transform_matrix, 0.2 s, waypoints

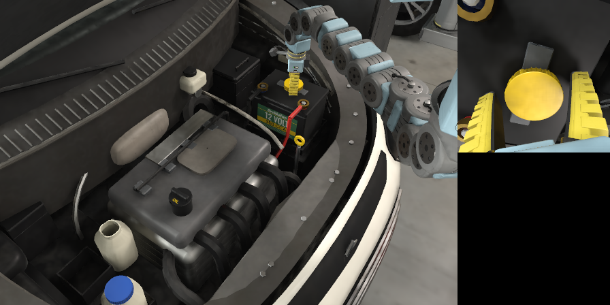R 688 -424 189, -1 0 -100, 50 -87 -1, 86. Base. Camera 145 703 1135, 41 -55 -73, -81 -59 -2
matrix: 0.868 0.496 -0.011 0.688 0.496 -0.868 0.004 -0.424 -0.007 -0.009 -1.000 0.189; gripper: 0.086
base: 0.000 0.000 0.000

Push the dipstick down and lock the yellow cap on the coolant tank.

matrix: 0.868 0.496 -0.003 0.688 0.496 -0.868 0.000 -0.425 -0.002 -0.002 -1.000 0.189
